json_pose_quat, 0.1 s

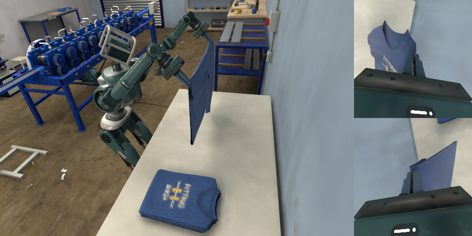R 577 -311 1334, 70 0 -71, -71 1 -70, 4. L 583 313 1331, 70 1 -72, 72 0 70, 4. Base. Camera 823 -1233 1817, -26 77 -58, 96 27 -7
{"right": {"position": [0.577, -0.311, 1.334], "rotation": [0.270, -0.652, 0.657, -0.265], "gripper": 0.004}, "left": {"position": [0.583, 0.313, 1.331], "rotation": [0.264, 0.655, 0.656, 0.268], "gripper": 0.004}, "base": [0.000, 0.000, 0.000]}

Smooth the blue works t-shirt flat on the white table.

{"right": {"position": [0.567, -0.311, 1.321], "rotation": [0.262, -0.655, 0.659, -0.260], "gripper": 0.001}, "left": {"position": [0.571, 0.313, 1.317], "rotation": [0.258, 0.657, 0.659, 0.261], "gripper": 0.000}}
